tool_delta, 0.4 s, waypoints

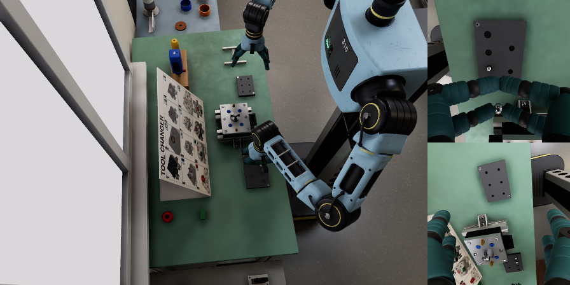R 117 1076 823, -2 99 -13, 99 0 -12, 112, tips 19 -66 131, 19 66 131, -19 66 131, -19 -66 131. L 137 1171 455, 0 100 0, -100 0 -8, 0, tips 19 6 108, 19 -6 108, -19 -11 109, -19 11 109. Base. Camera 2106, -2 91 41, 100 2 0

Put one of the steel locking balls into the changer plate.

R500500500t500500500i500500500m500500500r500500500 L356554476t500499499i500502498m500505497r500495497 B500500500
